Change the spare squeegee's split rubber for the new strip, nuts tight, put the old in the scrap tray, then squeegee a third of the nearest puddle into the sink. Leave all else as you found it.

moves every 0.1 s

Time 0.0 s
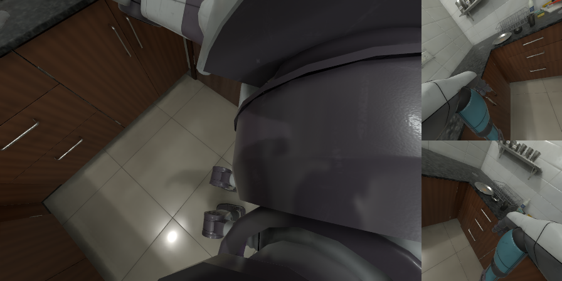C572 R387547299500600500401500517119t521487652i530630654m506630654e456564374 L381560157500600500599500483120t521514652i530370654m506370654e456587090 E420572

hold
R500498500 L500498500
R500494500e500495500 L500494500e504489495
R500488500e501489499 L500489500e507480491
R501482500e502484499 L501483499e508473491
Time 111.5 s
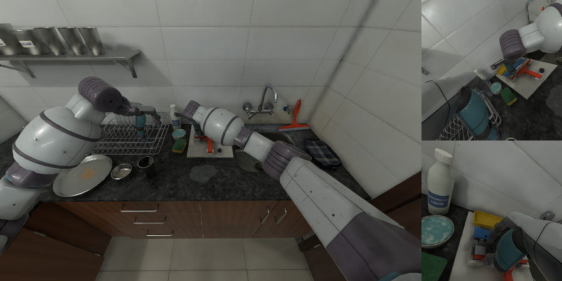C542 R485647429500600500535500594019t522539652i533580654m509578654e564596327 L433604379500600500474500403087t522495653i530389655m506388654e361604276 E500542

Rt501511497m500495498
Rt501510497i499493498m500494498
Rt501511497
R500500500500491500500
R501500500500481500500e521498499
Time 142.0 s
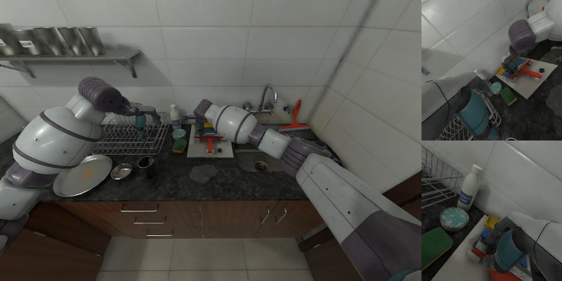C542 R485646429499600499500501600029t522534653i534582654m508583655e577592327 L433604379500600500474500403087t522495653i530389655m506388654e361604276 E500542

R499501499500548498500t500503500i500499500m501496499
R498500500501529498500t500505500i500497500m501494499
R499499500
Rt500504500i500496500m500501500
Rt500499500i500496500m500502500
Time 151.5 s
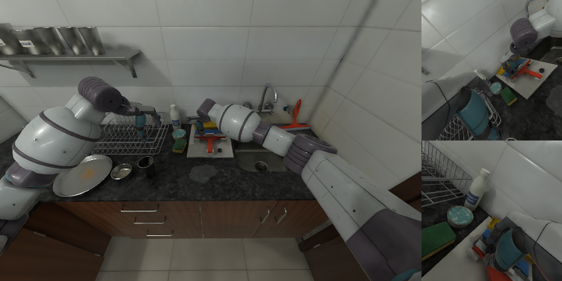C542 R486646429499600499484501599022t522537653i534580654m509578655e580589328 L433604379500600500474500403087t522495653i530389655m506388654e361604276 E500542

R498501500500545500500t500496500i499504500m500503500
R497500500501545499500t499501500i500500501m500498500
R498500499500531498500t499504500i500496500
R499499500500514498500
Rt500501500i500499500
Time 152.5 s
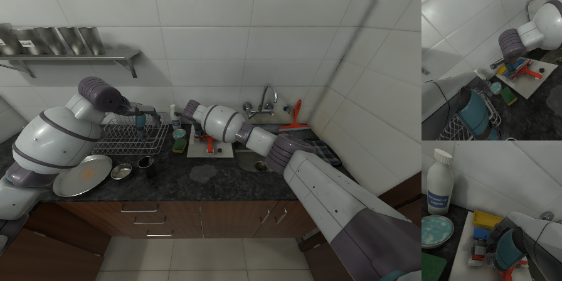C542 R485646429500600499535500594018t522539653i533578654m509577654e566591330 L433604379500600500474500403087t522495653i530389655m506388654e362604276 E500542

R500500500500490500500e512497500
R501500499500479500500
R502499500500470500500t500509498i500496499
R501499500500464501500t500510497i500495499e532496496
R501499500500461501500t500512497m500494498
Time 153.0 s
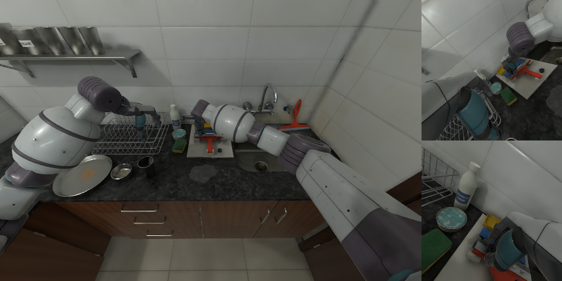C542 R485646429501600500497500600018t523539653i534578654m508577654e576589329 L433604379500600500474500403087t522495653i530389655m506388654e361604276 E500542

R502499500500460501500m500493497
R501499500500461501500t499513496i499494498
R501498501499463502500
R501498501499467502500e503493501
R500498501500470502500
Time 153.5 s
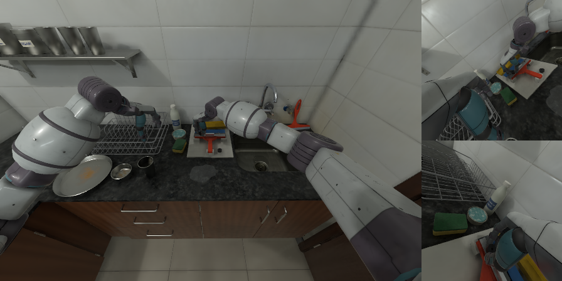C542 R486646429501600500433501575017t523539653i534577654m509576654e583587328 L433604379500600500474500403087t522495653i530389655m506388654e361604276 E500542

R500498500500475501500
R500499499499480501500
R500499500499485501500
R500500501500488501500
R500500500500493500500
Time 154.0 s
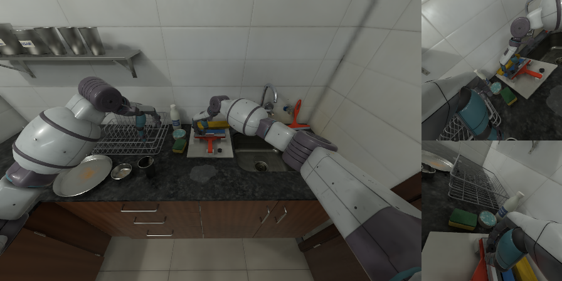C542 R486646429499600500414499551017t522539653i534577654m509577654e579586329 L433604379500600500474500403087t522495653i530389655m506388654e361604276 E500542

hold
Rt499510497i499496499
Rt499508498m500495498
hold
R500499500
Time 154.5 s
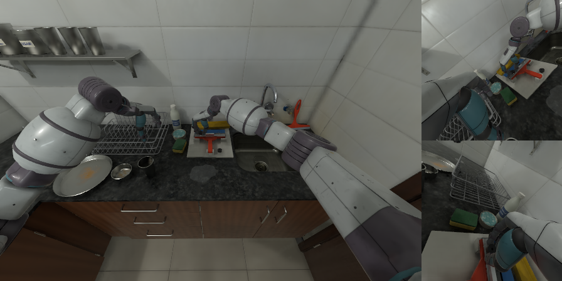C542 R486645429500600500414500551018t521539653i533577654m509577654e579586329 L433604379500600500474500403087t522495653i530389655m506388654e361604276 E500542

R500498500i500497499
R500496500
R500494500
R500492500
R500491500
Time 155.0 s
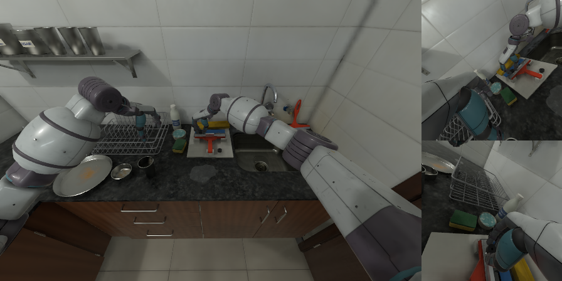C542 R486643429500600500414500551018t521539653i534577654m509577654e579585330 L433604379500600500474500403087t522495653i530389655m506388654e361604276 E500542

R499489499
R499486497
R499490490500507500500e514494499
R499497482500514500500e524497495
R498503475500518500500t500510498m500494498
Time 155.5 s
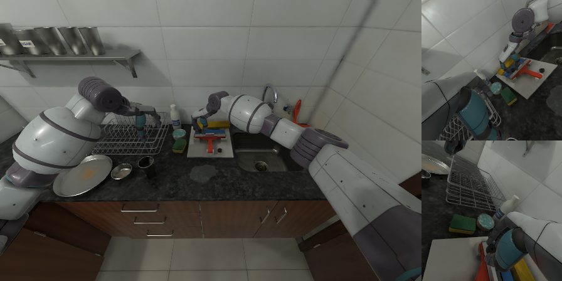C542 R485639424500600500421500561018t521539653i534577654m509577654e585583329 L433604379500600500474500403087t522495653i530389655m506388654e361604276 E500542

R497504472500519500500t500511497i499496499
R496504472500519500500t500513497i499495499m500493497
R497504473499519500500
R496504473499519500500m500492497
R496504473500519500500t500513496e508506495
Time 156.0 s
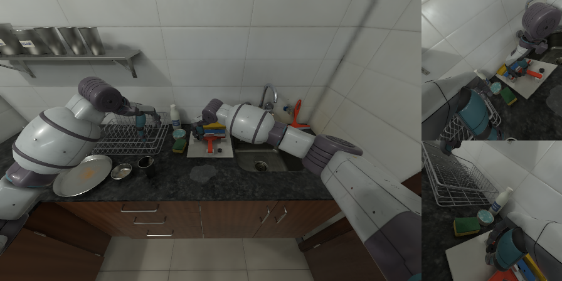C542 R484640410500600500446500584017t521539653i534577654m509577654e594587325 L433604379500600500474500403087t522495653i530389655m506388654e361604276 E500542

R496505474500519500500
R497508477500519500500
R497515484499513499500
R497522490
R499527495
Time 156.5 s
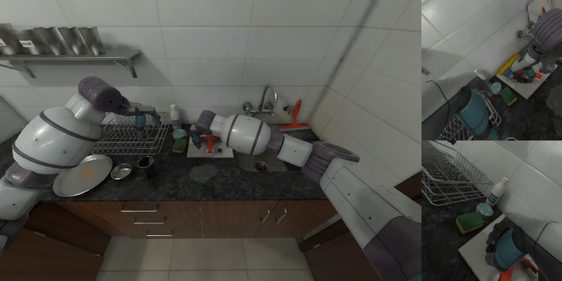C542 R482646401500600500465500594017t522539653i534577654m509577655e594592322 L433604379500600500474500403087t522495653i530389655m506388654e361604276 E500542

R500528498500500500500t500508498i499497499m499494498e499511495
R501521499
R501514499
R500507499
R500506500
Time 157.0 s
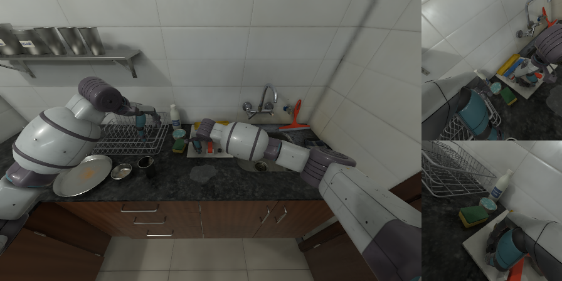C542 R483656400500600500465500594018t521539653i533578654m509577655e594596321 L433604379500600500474500403087t522495653i530389655m506388654e361604276 E500542

R500503500
hold
R500500500
hold
hold
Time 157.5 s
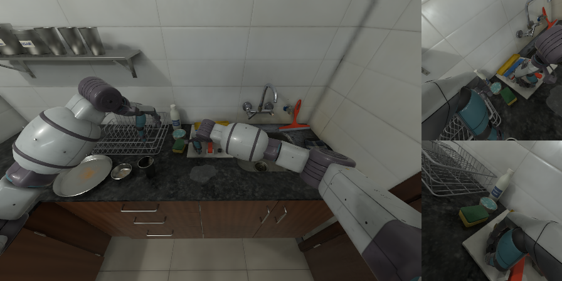C542 R483657400500600500465500594018t521539653i533578654m509577655e594597320 L433604379500600500474500403087t522495653i530389655m506388654e361604276 E500542

Rt500507498m500495498
Rt500503499i500499499m500498499
Rt500499500i500501500m500501500
hold
Rt500499500i500501500m500501500
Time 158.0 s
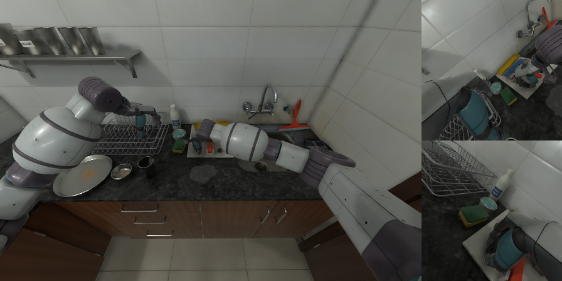C542 R483657400500600500465500594021t522537653i533579654m509578655e594597320 L433604379500600500474500403087t522495653i530389655m506388654e361604276 E500542

Ri500501500m500501500
Rt500497500i500503500m500503500
Rt500493500i500507501m500508500
Rt500493500i500508500m500508499
Ri500505500
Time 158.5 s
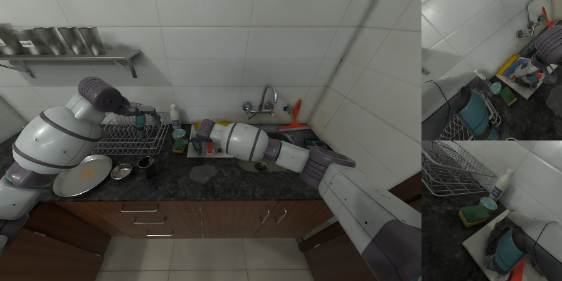C542 R483657400500600500465500594035t521531653i533586654m509586654e594597320 L433604379500600500474500403087t522495653i530389655m506388654e361604276 E500542

Rm500502500
Rt500499500
hold
hold
hold
